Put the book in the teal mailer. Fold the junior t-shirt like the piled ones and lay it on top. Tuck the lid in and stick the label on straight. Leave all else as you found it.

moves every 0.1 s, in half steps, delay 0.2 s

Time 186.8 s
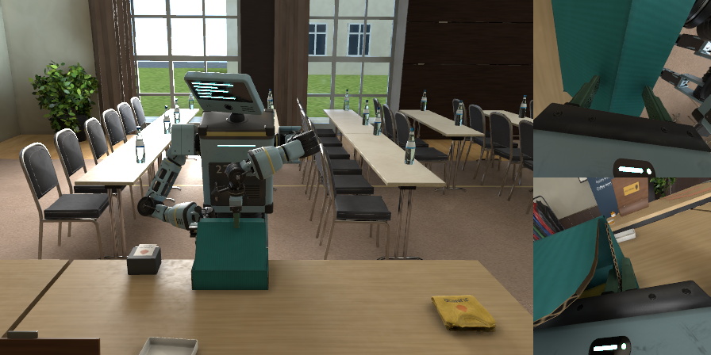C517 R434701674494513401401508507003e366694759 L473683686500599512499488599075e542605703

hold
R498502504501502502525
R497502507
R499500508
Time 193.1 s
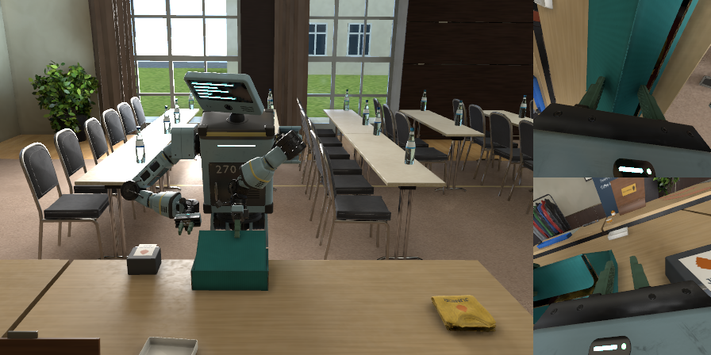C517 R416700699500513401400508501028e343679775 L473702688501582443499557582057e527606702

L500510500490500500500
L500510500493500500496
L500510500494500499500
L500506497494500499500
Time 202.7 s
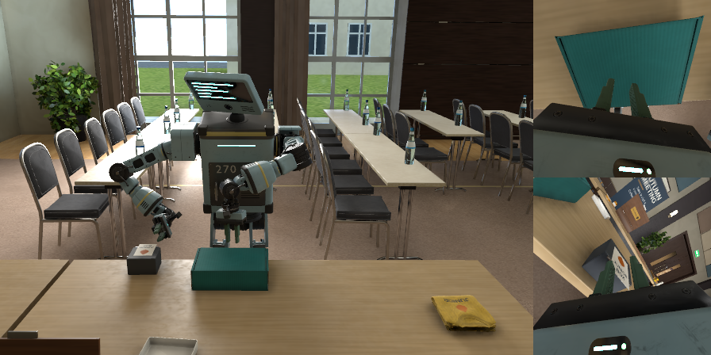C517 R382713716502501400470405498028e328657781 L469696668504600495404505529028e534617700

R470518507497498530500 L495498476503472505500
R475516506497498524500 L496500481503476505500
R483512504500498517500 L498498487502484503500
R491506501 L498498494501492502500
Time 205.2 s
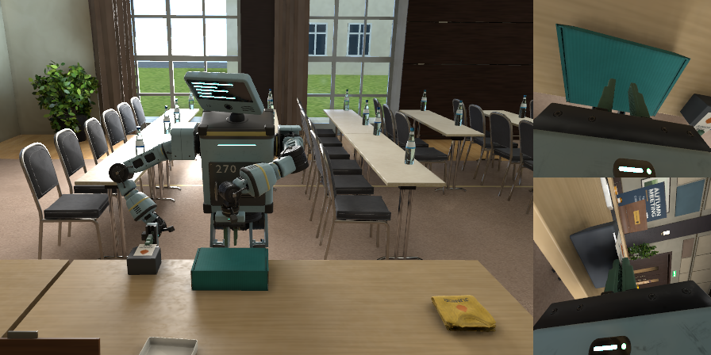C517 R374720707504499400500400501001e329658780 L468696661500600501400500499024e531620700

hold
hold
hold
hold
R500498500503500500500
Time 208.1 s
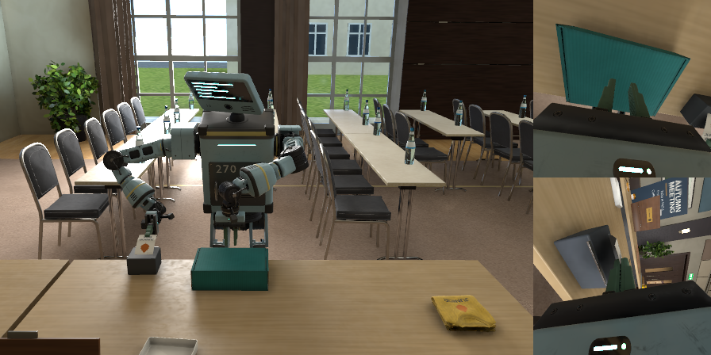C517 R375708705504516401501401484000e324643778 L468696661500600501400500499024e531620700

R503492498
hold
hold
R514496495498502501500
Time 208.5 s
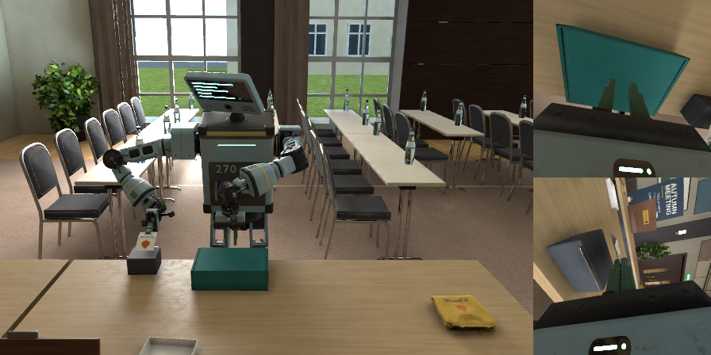C517 R376705705505514401500401486000e323641778 L468696661500600501400500499024e531620700

R530490491
R548486485496502501500
R560484481
R565486478497500500500e521556485
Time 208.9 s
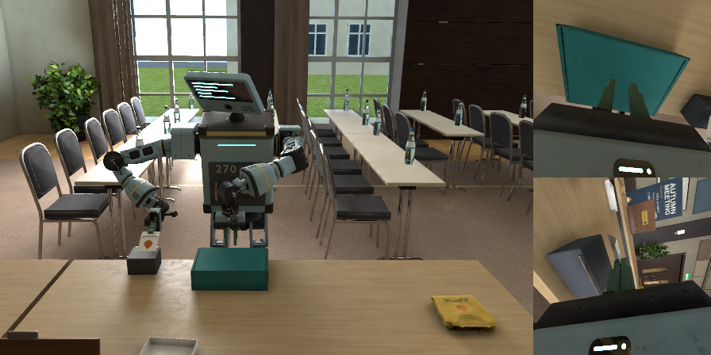C517 R380704703504513401501401487000e324644778 L468696661500600501400500499024e531620700

R567488477497500500500e524560483
R569492475e529564482
R568494478498502501500
R568494478
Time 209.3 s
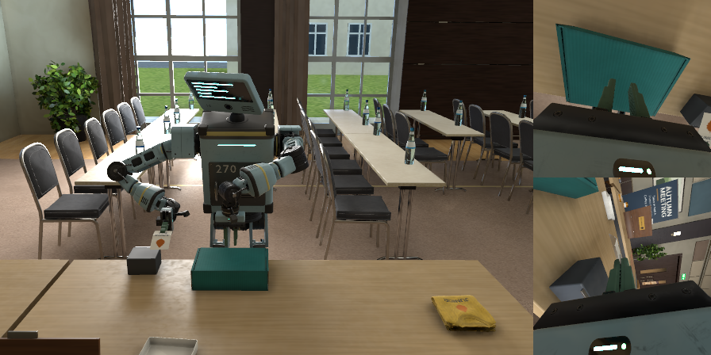C517 R395701698503511401501401489000e328656775 L468696661500600501400500499024e531620700

R567498477
R567498477
R567500477
R568500478e555554470
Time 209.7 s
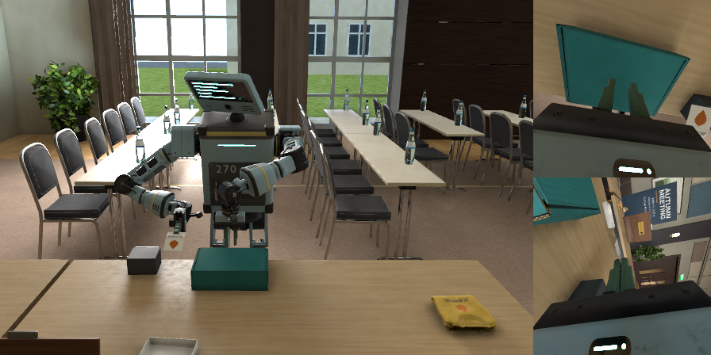C517 R410700693502510401501401490000e337671771 L468696661500600501400500499024e531620700

R568500478e557550469
R569500480500500500500e561548471
R569502483e563546475
R569502483e564540476
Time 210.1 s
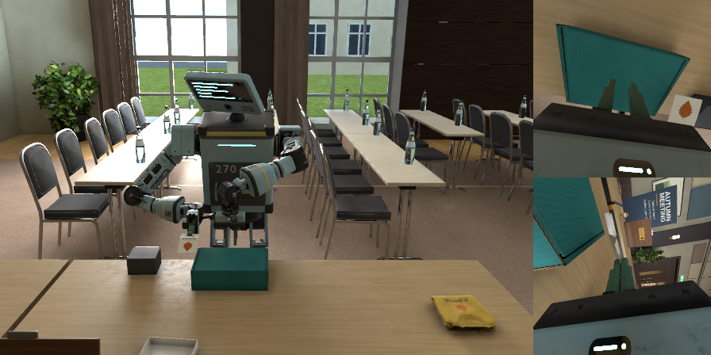C517 R425700688501510401501401490000e349683765 L468696661500600501400500499024e531620700

R570504484e567536477
R571504486e567532477
R569506487e566530479
R568504488e568526481
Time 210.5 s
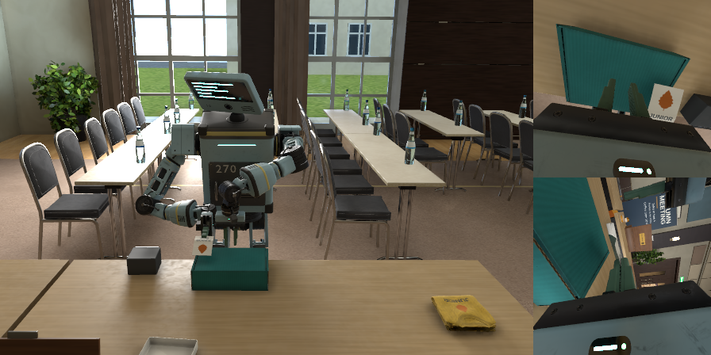C517 R441700685501510401501401490000e363693760 L468695661500600501400500499024e531620700

R569506490e569522483
R572508490e570518484
R569506493e566514485
R554504493e553508489
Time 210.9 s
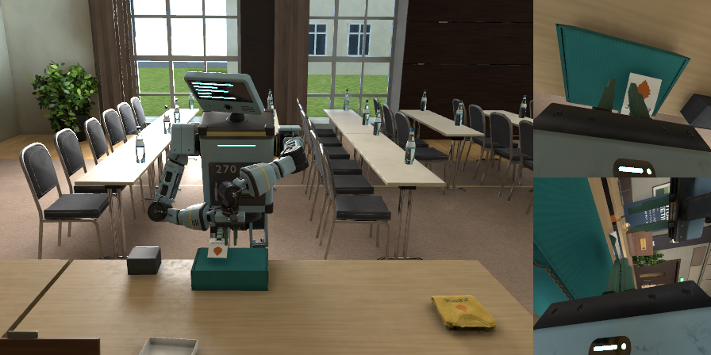C517 R456702682501510401501401490000e378699756 L468696661500600501400500499024e531620700

R538504495e539504492
R520502498
hold
R500500500
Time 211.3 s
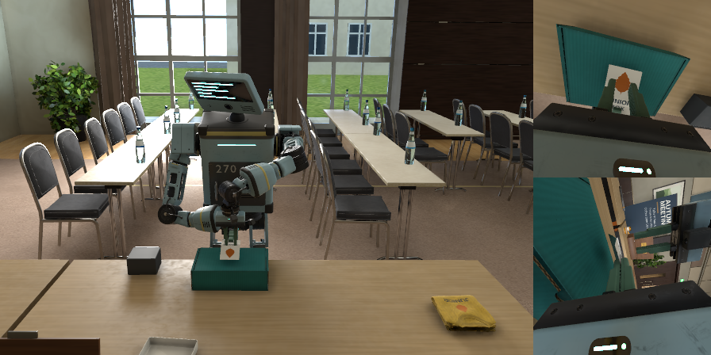C517 R467702681501510401501401490000e390701753 L468695661500600501400500499024e531620700

hold
L500500500500500500496
R500504500 L500504500
R500508500502500499500 L499510498499500498496
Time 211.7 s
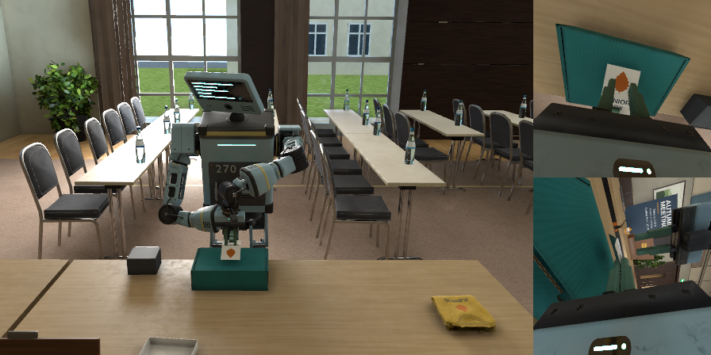C517 R467703681501510401501401490000e391701753 L468696661500600501400500499023e531620700

R500512500 L499518498
R502512499504500499500 L499522498500500500496
R503514500504500499500 L499522498
R501514502504500499500 L499522498498498501497
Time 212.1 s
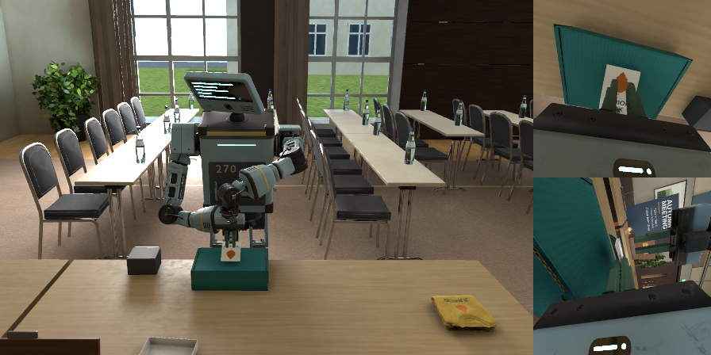C517 R467705681501511401500401489000e391701753 L468699661500600501400500499012e530621700

R501514502504500499500 L499524498
R501512502504500499500 L500524497499500498500
R501512502506500501500 L500524497
R498510501506500501500 L500524500
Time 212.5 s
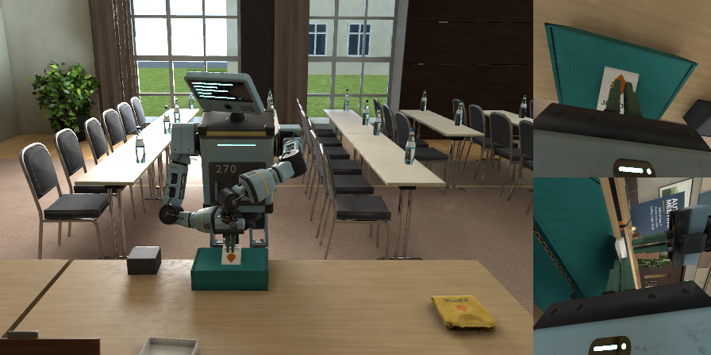C517 R468708681501515401500401485000e392701754 L468704660500600500400500498008e529625700

R500510503504500499500 L498522501e496506501
R500510503504500499500 L498522501
R500508503504500499500 L500518500
R501504502503500500500 L502512499
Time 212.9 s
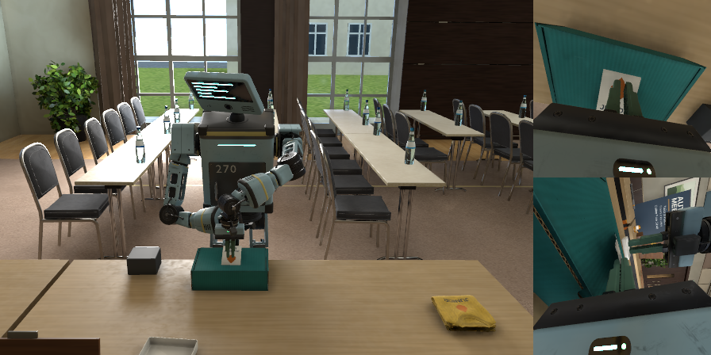C517 R468710681501519402500402481000e392702755 L468709660501600500400501498008e528627700

R501504502 L500506500
hold
L500500500
hold
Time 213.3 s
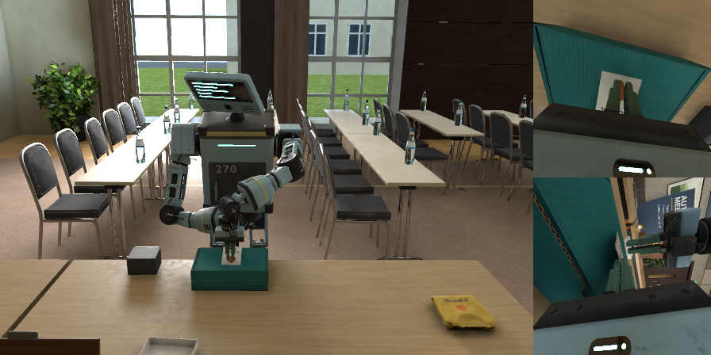C517 R468711682501520402500402480000e392702755 L468711660501600500400501498008e527629700

hold
L500504500
R500502500 L500508500
R500504500 L501514502
R500504500 L501516502500500503500
R500504500 L500514500
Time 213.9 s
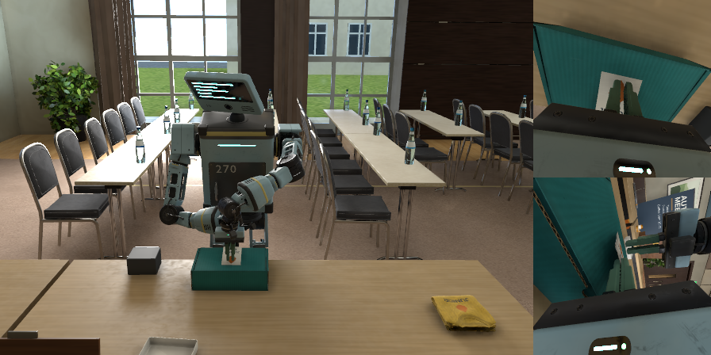C517 R468711682501520402500402480000e392702755 L468712660501600500400501498008e527630700

L500508500
L500504500
L500502500
hold
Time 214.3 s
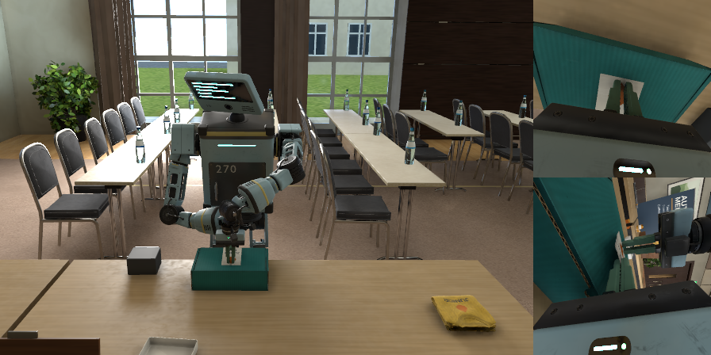C517 R468712682501520402500402480000e392702755 L468715660500600500400500498008e527631701

hold
hold
L500502500
L500504500
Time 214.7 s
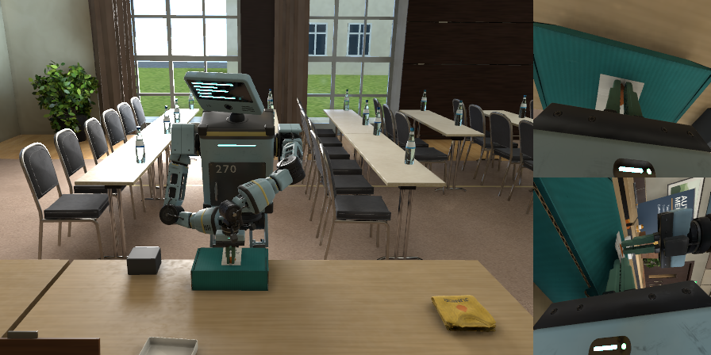C517 R468712682501520402500402480000e392702755 L468715660500600500400500498008e527632701

L500506500
L500506500
L500506500
L500506500
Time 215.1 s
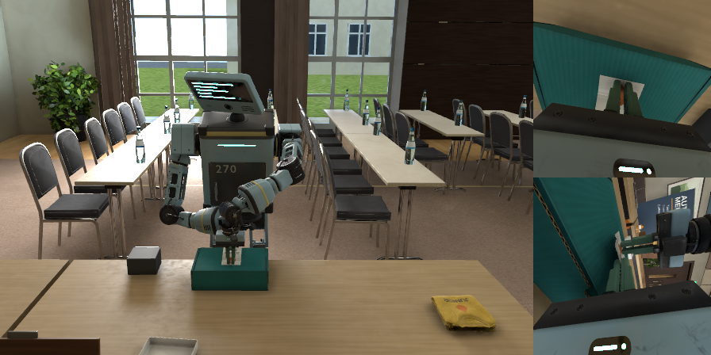C517 R468712682501520402500402480000e392702755 L468716660499600500400499498008e527632701

hold
hold
hold
hold
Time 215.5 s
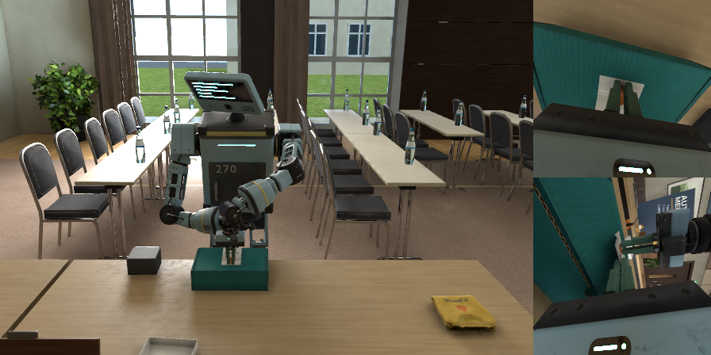C517 R468712682501520402500402480000e392702755 L468716660499600500400499498008e527632701

hold
R500498500501500502510 L500504500
R501496502501500502509
R501496502
R501496502
hold
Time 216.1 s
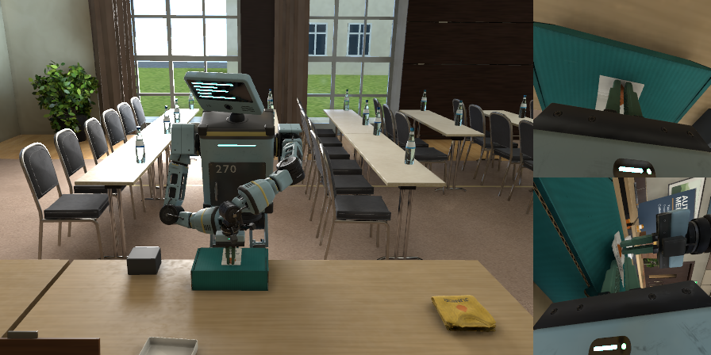C517 R468712682501521402500402479009e392702755 L468716660500600500400500498008e527632701

hold
hold
L500506500
hold
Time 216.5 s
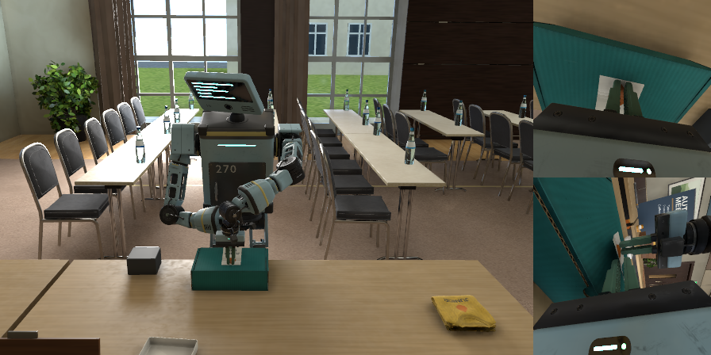C517 R468711682501521402501402479009e392702755 L468716660500600500400500498008e527632701

hold
R499498508
R498496518
R499494530
R498492536 L500504500
R498494531e491502509
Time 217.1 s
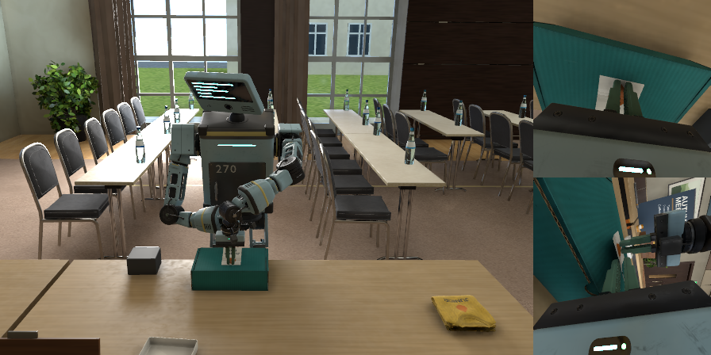C517 R468711684501521402501402479009e392702757 L468716660500600500400500498008e527632701

R497496524e493500505
L500506500
hold
hold
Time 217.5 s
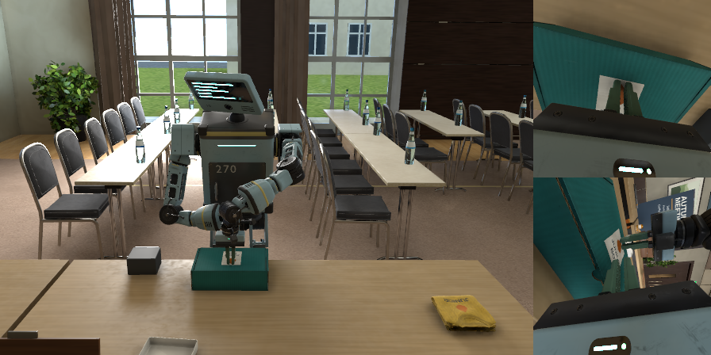C517 R467709691501521402501402479009e391703759 L468716660500600500400500498008e527632701

hold
R500502510503498500500
R499504523507498500500
R498508536510500500500 L500504500
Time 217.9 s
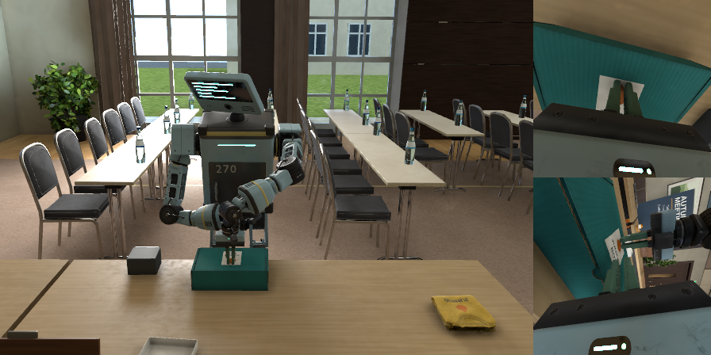C517 R467709691501521402501402479009e391703759 L468716660500600500400500498008e527632701

R500514542512500499500
R501528536514500500500
R499542526514502500500 L500506500
R499548513512502499500
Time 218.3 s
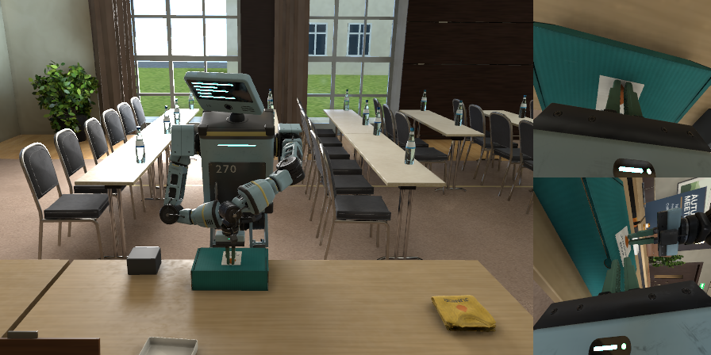C517 R467712699502529404500404471009e390704764 L468716660500600500400500498008e527632701

R500548503510500500500
R500540497
R499528496
R500514497e497498492
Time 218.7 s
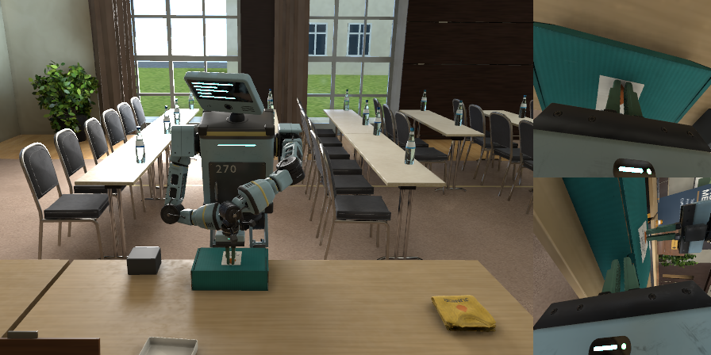C517 R467722702501537407500407463009e390705767 L468716660500600500400500498008e527632701

R499504498
hold
hold
hold
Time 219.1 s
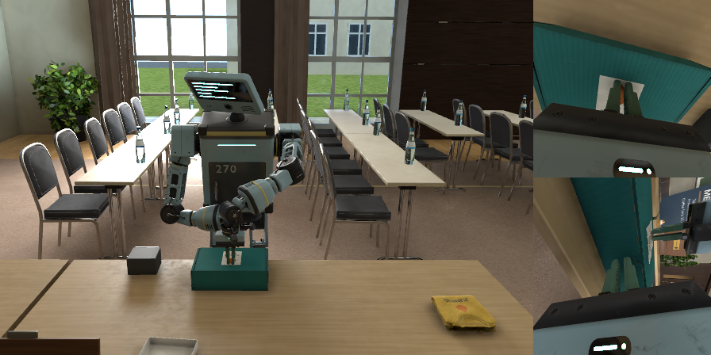C517 R467725701502537407500407463009e390705767 L468716660500600500400500498008e527632701

R499500496
R500500493
R500500493501500502500
R501502494
R500502493
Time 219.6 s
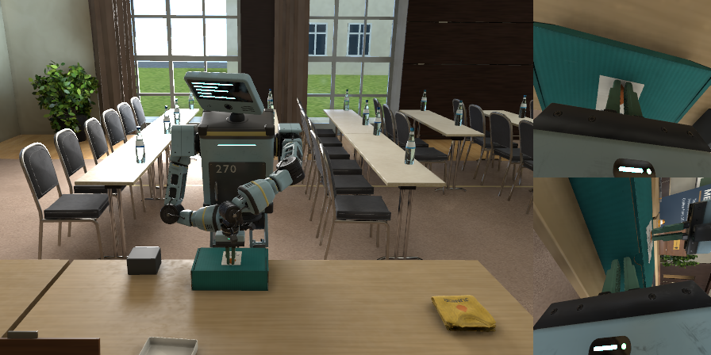C517 R467725701502537407501407463009e390704766 L468716660500600500400500498008e527632701

R500500493
R500500493
R500500500
hold
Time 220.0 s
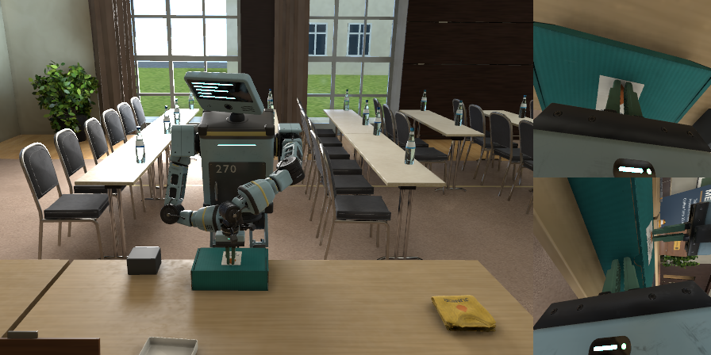C517 R467725700501538407501407462008e390704766 L468716660500600500400500498008e527632701

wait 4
L500504503
L500504507
L500504514
L501506519
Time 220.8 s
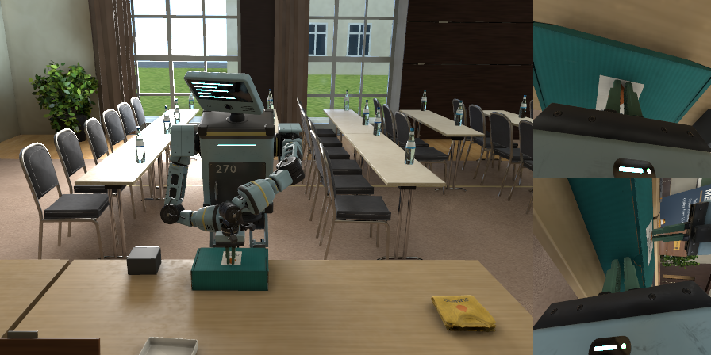C517 R467725700501538407501407462009e390704766 L468716660500600500400500498008e527632701

L500506517502500499500
L500504517
L498506518
L500504517
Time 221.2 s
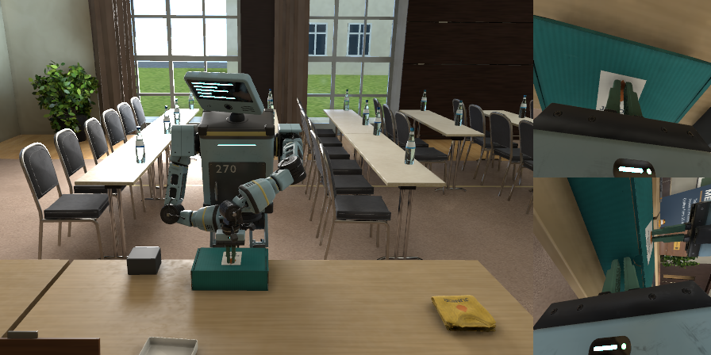C517 R467725700501538407501407462009e390704766 L468716663500600499400500498008e528632701

L501506519
L500506517
L500506514
hold
